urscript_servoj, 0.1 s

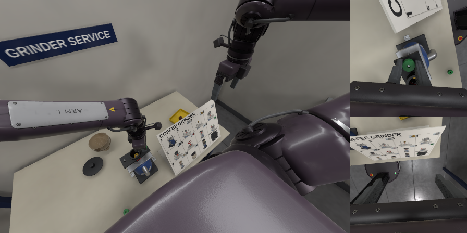R joints 28 140 -16 126 -77 47 112, 283 -427 464, 0 0 -100, 0 -100 0, 110. L joints 116 -11 -126 93 -48 23 -103, 406 -85 215, 0 1 -100, -89 46 0, 25. Torso joints 806. Base. Camera 114 -50 752, 50 -39 -77, -62 -79 0
servoj([0.4936, 2.4469, -0.2715, 2.2020, -1.3458, 0.8123, 1.9516]) # right
rq_move(0) # right
servoj([2.0165, -0.1917, -2.1923, 1.6265, -0.8451, 0.3948, -1.7907]) # left
rq_move(198) # left
set_torso([0.806])
set_base([0.000, 0.000, 0.0000])

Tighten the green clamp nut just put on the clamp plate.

servoj([0.4932, 2.4456, -0.2732, 2.2020, -1.3448, 0.8107, 1.9515]) # right
servoj([2.0202, -0.1970, -2.2007, 1.6169, -0.8337, 0.4154, -2.1804]) # left
rq_move(163) # left
set_base([0.000, 0.000, 0.0001])
